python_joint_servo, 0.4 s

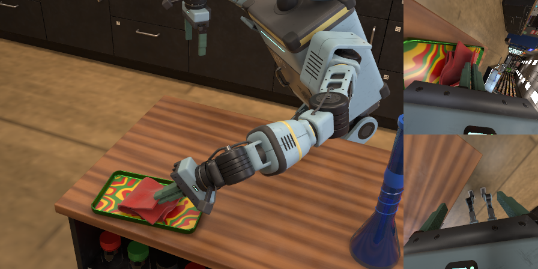R joints 152 7 -88 80 -61 100 -104, 459 20 205, 0 0 -100, 0 -100 0, 110. L joints -48 124 71 45 -33 50 29, 726 518 71, 71 -41 -57, 49 -30 82, 4. Torso joints 342. Camera 965 1403 891, -29 -76 -57, -94 35 1
right.servo_j([2.650, 0.128, -1.531, 1.402, -1.065, 1.753, -1.810])
right.gripper.move(0.110)
left.servo_j([-0.846, 2.170, 1.247, 0.784, -0.576, 0.876, 0.498])
left.gripper.move(0.004)
torso.move(0.342)

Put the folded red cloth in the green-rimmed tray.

left.servo_j([-0.827, 2.203, 1.195, 0.769, -0.619, 0.875, 0.562])
left.gripper.move(0.006)
